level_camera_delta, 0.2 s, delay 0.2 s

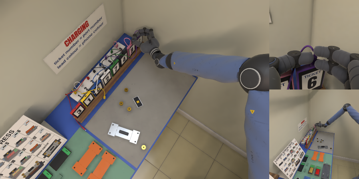R 34 874 701, -45 20 87, 88 -2 47, 0, tips 0 -12 158, 15 8 159, -15 12 162. Base. Camera 1880, 1 94 35, 100 -1 0

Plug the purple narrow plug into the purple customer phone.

R498507497504486497500t500508495i500496497m500491495 B500500500
